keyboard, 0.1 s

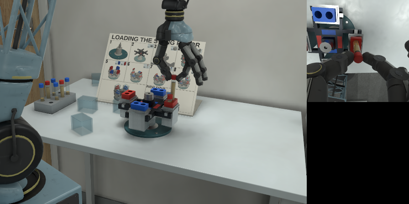R 78 310 1071, 4 100 -3, 92 -5 -39, 13, tips 0 -19 175, 30 94 176, 0 17 178, -30 95 176. Base. Camera 514, 1 36 93, 100 -3 0

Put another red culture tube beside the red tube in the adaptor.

> f3 x13
